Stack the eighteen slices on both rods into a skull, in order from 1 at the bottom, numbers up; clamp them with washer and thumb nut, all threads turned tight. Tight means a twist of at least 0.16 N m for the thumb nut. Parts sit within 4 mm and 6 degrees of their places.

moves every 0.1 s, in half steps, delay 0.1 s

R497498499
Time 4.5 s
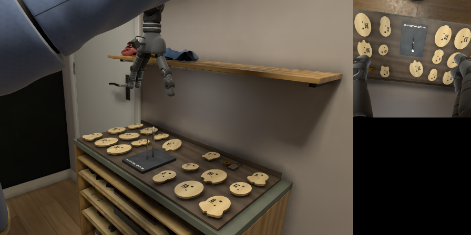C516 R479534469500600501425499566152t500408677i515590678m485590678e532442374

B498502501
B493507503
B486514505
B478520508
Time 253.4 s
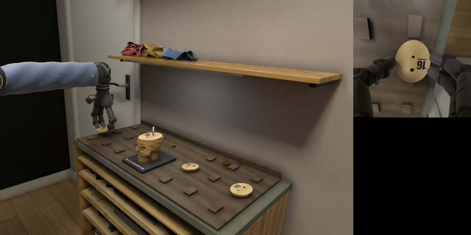C516 R419598529500600500427500569060t500459676i515541678m485541678e373524409

hold
R507486488
R518474472
R532464456
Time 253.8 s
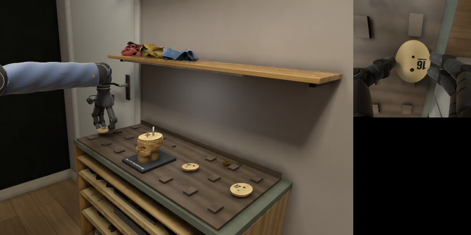C516 R420598529500600500427500569060t500459676i515541678m485541678e374524409

R543460446
R555454438
R559452434
R563450432
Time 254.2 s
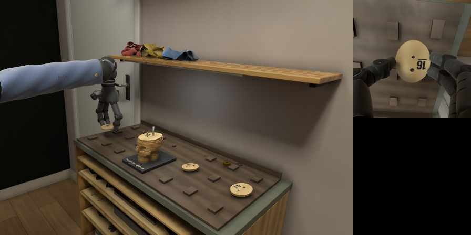C516 R430590518500600501427500569060t500459676i515541678m485541678e374530403

R562450431
R562448431
R562446431497502499500
R562450431
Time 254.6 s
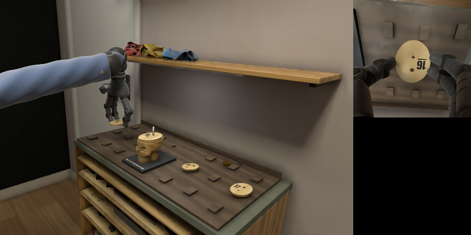C516 R444580503500600501427499569060t500459676i515541678m485541678e374533398

R562452431
R562458431
R562464431
R561476433
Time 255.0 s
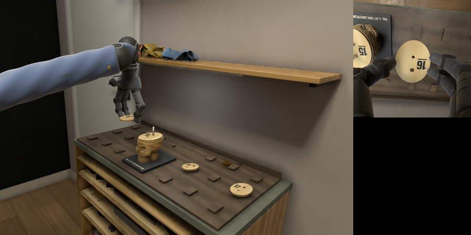C516 R458570488500600501428500569060t500459676i515541678m485541678e376534396

R559484434
R557490438497502499500
R550494443
R542498453
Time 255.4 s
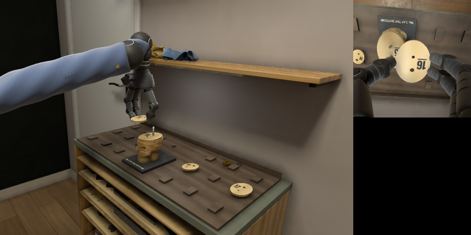C516 R471567474500600500428500570060t500459676i515541678m485541678e380535393

R531500463
R518506478
R506510490
R498506496
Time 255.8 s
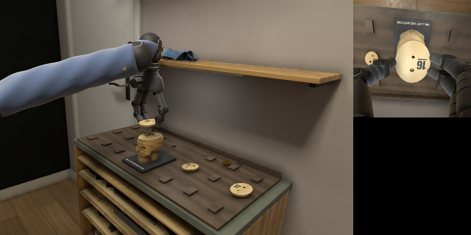C516 R478568466500600500429500570060t500459676i515541678m485541678e383535390

hold
hold
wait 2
R497498499
R497502499
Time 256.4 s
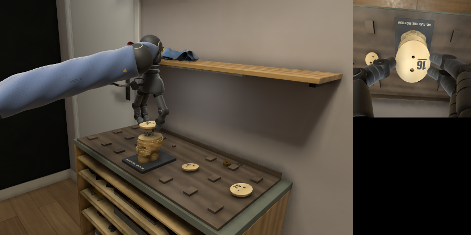C516 R479570466500600500429501570060t500459676i515541678m485541678e384536389

R497504499
R496506500
R496506500
R497504499
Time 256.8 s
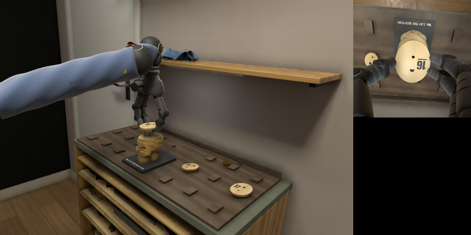C516 R479571466500600500429501570060t500459676i515541678m485541678e384536388

hold
hold
hold
R497504499
R497514499
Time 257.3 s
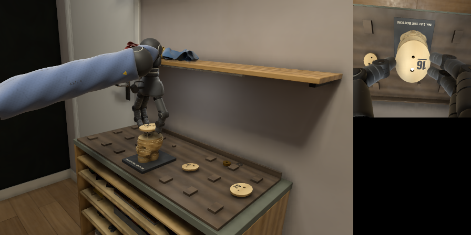C516 R479572466500600500429501570060t500459676i515541678m485541678e384536388

R497518499
R497518499
R497516499
R497514499
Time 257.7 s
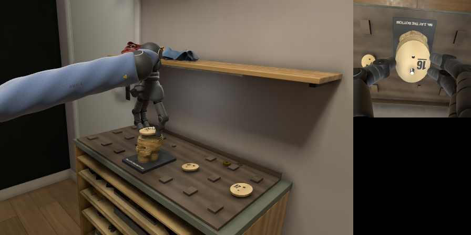C516 R479576466500600499428501570060t500459676i515541678m485541678e384537386

R497506499
hold
hold
Rt500511498i500491499m500491499
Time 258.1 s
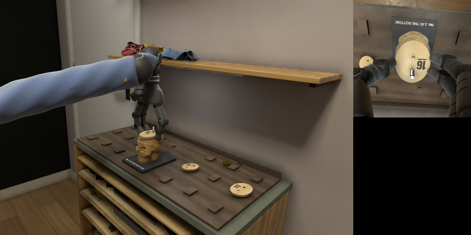C516 R479579466500600499429501570060t500459676i515541678m485541678e384538385

Rt500504500i500497500m500497500
Rt500499500i500501500m500501500
Rt500498500i500502500m500502500
Rt500497500i500503500m500503500
Rt500497500i500503500m500503500
hold
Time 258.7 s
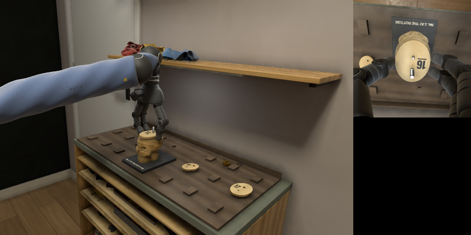C516 R479578466500600500429501570066t500456677i515544678m485544678e384538385

Rt500498500
R497492499
R497478499
R497460499
R498448496
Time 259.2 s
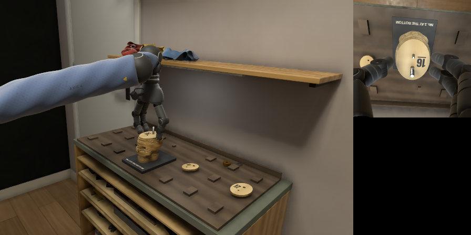C516 R479578466500600500429501570069t500453677i515545678m485545678e384537386

R503446492
R520462477
R539482461
R559496443
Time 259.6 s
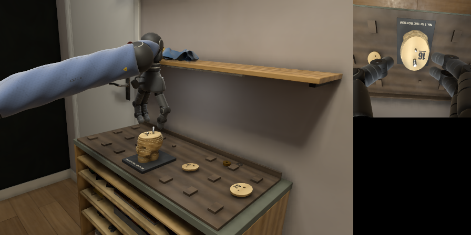C516 R481568464501600500429500570070t500453677i515545678m485545678e384535389

R571502431500502500500
R575512424
R575520424500502500500
R574528427500504500500
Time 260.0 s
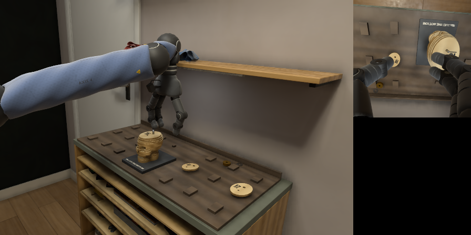C516 R493568452500600500429500571070t500453677i515545678m485545678e392534384

R573534430499504498500
R571538431499504498500
R570540429501504497500
R570540429501504497500
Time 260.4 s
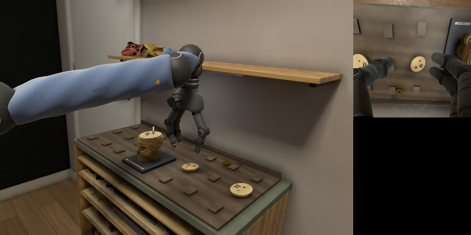C516 R512577435499600500431500572070t500453677i515545678m485545678e403533375

R568540430501504497500
R569540432502504499500
R569540432502504499500
R563534437501504497500
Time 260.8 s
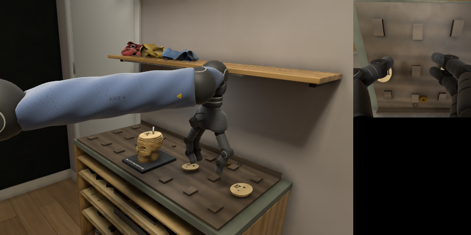C516 R527586420499600500433499574070t500453677i515545678m485545678e414530364

R555530443501504497500
R543528455
R530524466501502497500
R514520482
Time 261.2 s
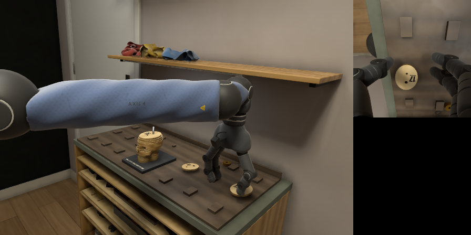C516 R540594408499600500435499576070t500453677i515545678m485545678e425525356

R503514492499502498500
R497506499
hold
hold
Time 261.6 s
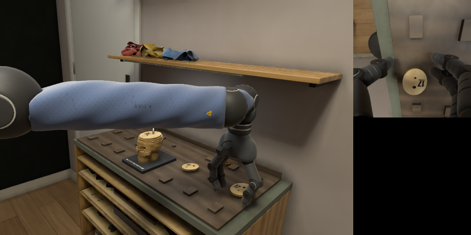C516 R542598406500600500436500577070t500453677i515545678m485545678e427524353

hold
hold
hold
R496494502
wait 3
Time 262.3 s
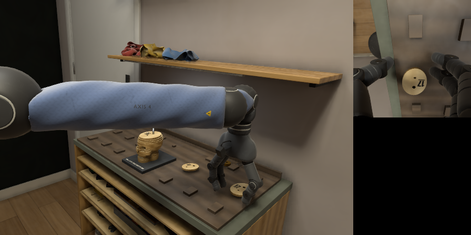C516 R542598406500600500436500577070t500453677i515545678m485545678e427524353

B503499500
B511497500
B522495500
B529493500
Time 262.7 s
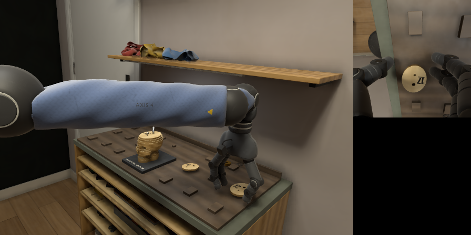C516 R544598408500600500436500577070t500453677i515545678m485545678e428524354

B530492500
B524493500
B514497500
hold
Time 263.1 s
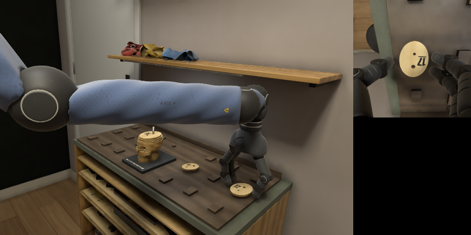C516 R553600417499600500436500577070t500453677i515545678m485545678e437523363

hold
hold
hold
hold
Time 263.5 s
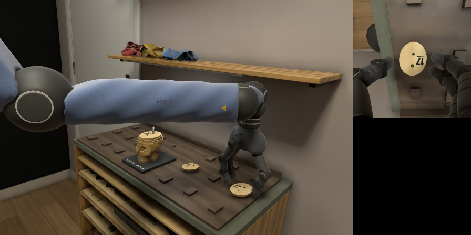C516 R552597417500600500436500577070t500453677i515545678m485545678e436524364

hold
hold
hold
hold
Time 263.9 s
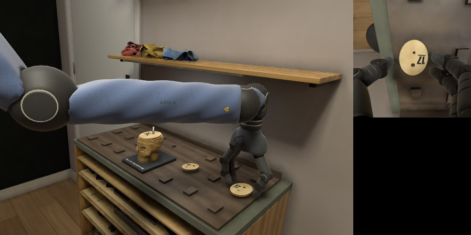C516 R553599417500600500436500577070t500453677i515545678m485545678e437524364

R492500497500502500500i500499500m500499500
R491508495
R492512497500502500500
R496510500
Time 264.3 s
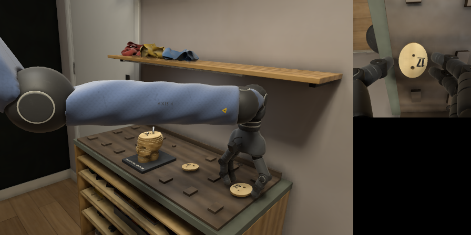C516 R552600416500600500437500578069t500453677i515545678m485545678e437524363

R496504500
hold
hold
hold
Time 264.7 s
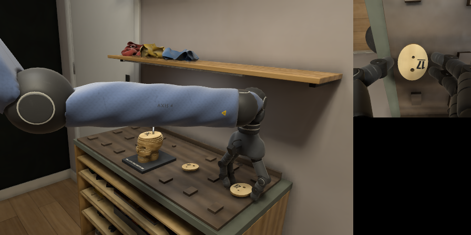C516 R552601416500600500437500578069t500453677i515545678m485545678e436525363

R498498501t500504500i500496500m500496500
R499500503t500505500i500495500m500495500
Rt500505500i500495500m500495500
Rt500505500i500495500m500495500
Rt500505500i500495500m500495500
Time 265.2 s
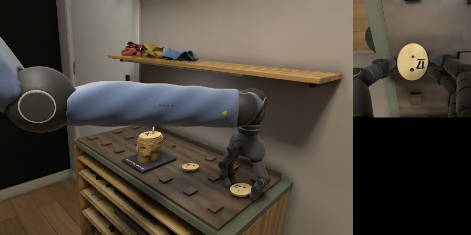C516 R552602417500600500437500578062t500457677i515541678m485542678e437524363

Rt500505500i500495500m500495500
Rt500501500i500495500m500495500
Rt500503499i500498499m500498499
R497494499t500509498i500494499m500494499
R497486499t500515497i500491498m500491498
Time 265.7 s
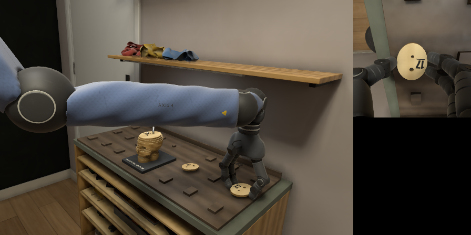C516 R552602417500600500437500578054t500460677i515536678m485537678e437524363

R496478500t500516496i500490498m500490498
R496476500i500489498m500489498
R496482500m500488498
Ri500488498
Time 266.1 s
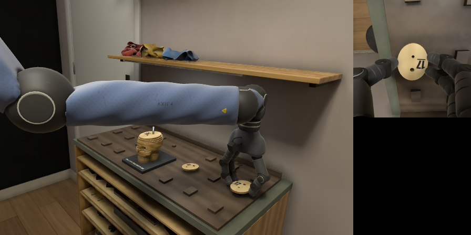C516 R552599417500600500437500578052t500463676i515536678m485537678e436525364

hold
R497494499
hold
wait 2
B496501500
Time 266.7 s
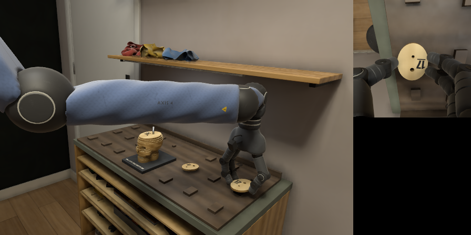C516 R552598417500600500437500578052t500463676i515536678m485537678e436525364

B484505500
B470509500
B460512500
B460512501
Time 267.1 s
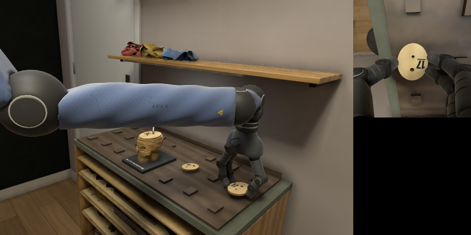C516 R549599414499600500437500578052t500463676i515536678m485537678e431525359

B468509501
B484505499
hold
hold
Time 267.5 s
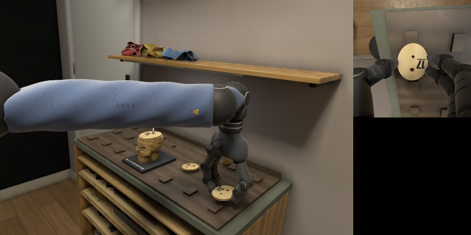C516 R536596402501600501437500578052t500463676i515536678m485537678e422524350

hold
hold
hold
hold
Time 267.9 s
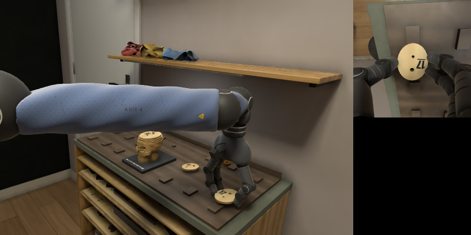C516 R538599404499600500437500578052t500463676i515536678m485537678e422525350

hold
hold
hold
R487486510
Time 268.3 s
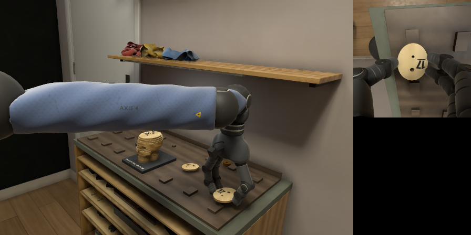C516 R537598403500600500437500578052t500463676i515536678m485537678e422524350

R471474523
R456462539
R447456552
R440452564500498500500
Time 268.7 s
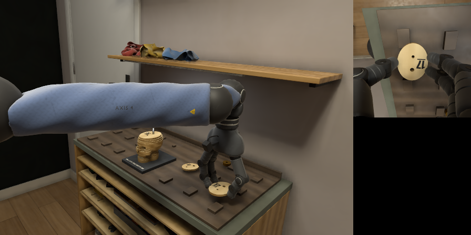C516 R533594407500600500437500578052t500462676i515536678m485537678e417527354

R435452569
R433450569500496500500
R433448569
R433448569499496503500
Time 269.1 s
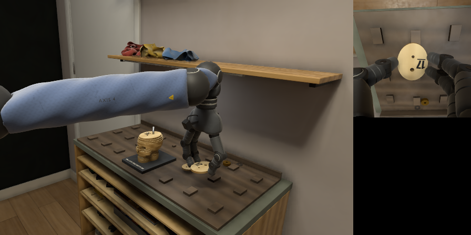C516 R520585421501600500436500577052t500463676i515536678m485537678e407531363

R433448569499494503500
R433448569
R433450569500496500500
R433458568500496500500
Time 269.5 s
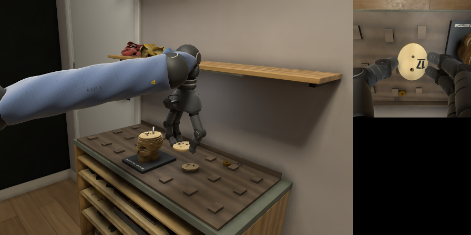C516 R506574436500600500434500575052t500463676i515536678m485537678e398532374

R433466568499494503500
R434476567
R438484565500496500500
R440492560500496500500
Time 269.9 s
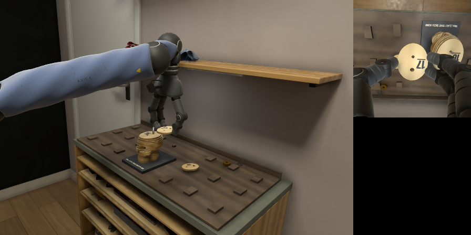C516 R492568451500600500431500573052t500463676i515536678m485537678e391532383

R444494555
R453496547501498502500
R464500535
R476506520500498500500
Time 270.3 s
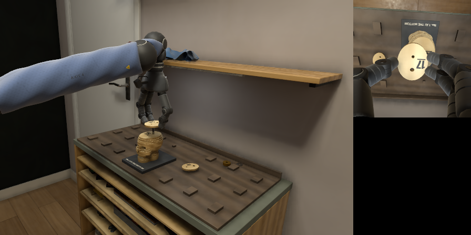C516 R481567463500600500430500571052t500463676i515536678m485537678e385532387

R488510508
R496506502
R497500499503500501500
hold
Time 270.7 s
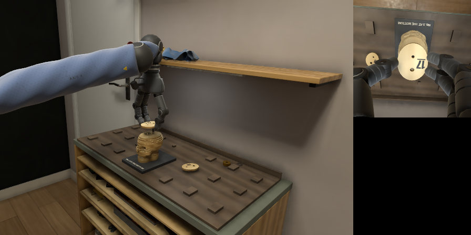C516 R479569466500600499429500570052t500463676i515536678m485537678e384532387

hold
R496496500
hold
hold
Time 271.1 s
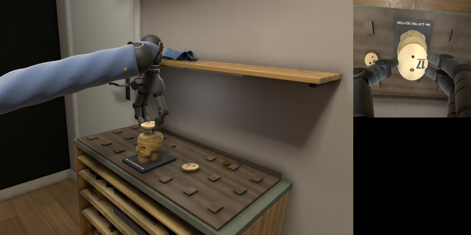C516 R478569466499600500429499571052t500463676i515536678m485537678e384533388

R498496496
hold
hold
hold
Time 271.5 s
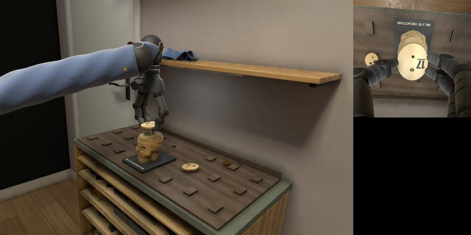C516 R479569466499600500429499571052t500463676i515536678m485537678e384533388

hold
R496498502
R496500502
R496504500
R497506499
R497506499
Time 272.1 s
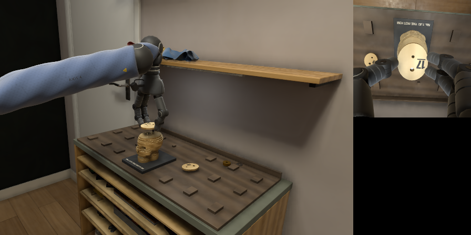C516 R478571466499600500429499571052t500463676i515536678m485537678e384533387

R497504499
hold
hold
hold
R496502500
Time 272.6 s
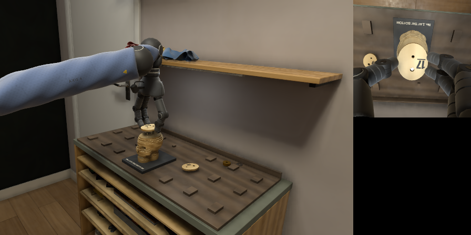C516 R479572466499600500429499571052t500463676i515536678m485537678e384533387

R497508499
R497512499
R497512499
R496512497
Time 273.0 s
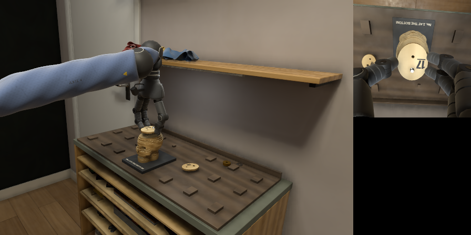C516 R479574466499600500429499570052t500462676i515536678m485536678e384533386

R496508497
hold
R497498499
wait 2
Rt500510498i500491498m500491498
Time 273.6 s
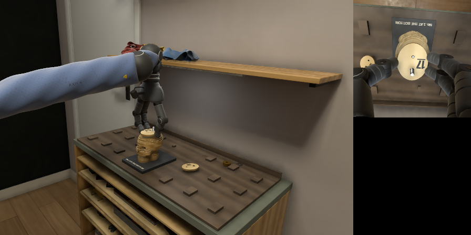C516 R478577466499600500429499571052t500462676i515536678m485537678e384534385

Rt500504499i500497499m500497499
Rt500499500i500501500m500501500
Rt500498500i500502500m500502500
Rt500497500i500503500m500503500
Rt500497500i500503500m500503500
Ri500503500m500503500
hold
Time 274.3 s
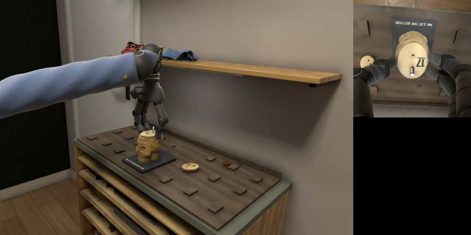C516 R478577466499600500429499571059t500458676i515540678m485540678e384534385

R497492499m500501500
R497480499
R497464499
R501454497
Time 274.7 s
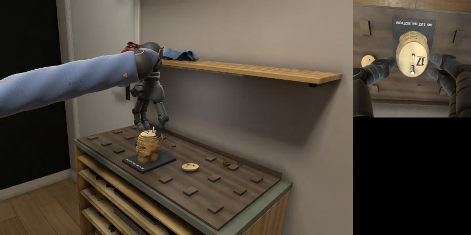C516 R479574466499600500429499571061t500458676i515541678m485541678e384534385

R506452490
R524468475
R543488460
R560502445497506499500
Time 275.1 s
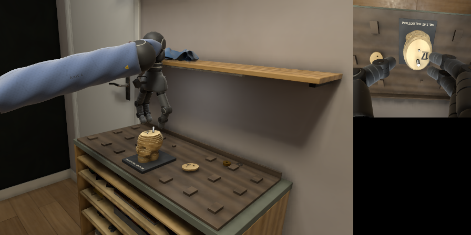C516 R483567462500600501429499571061t500458676i515541678m485541678e385532387

R568510439499512498500
R567530437500516500500
R558552446500518500500
R544572457499520498500
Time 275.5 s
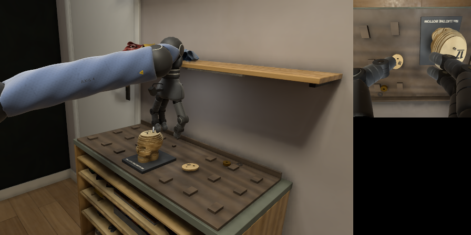C516 R497573450499600500436499577061t500458676i515541678m485541678e393531381

R532584469501522497500
R524586475501522497500
R521580483501522497500
R529558501501522497500
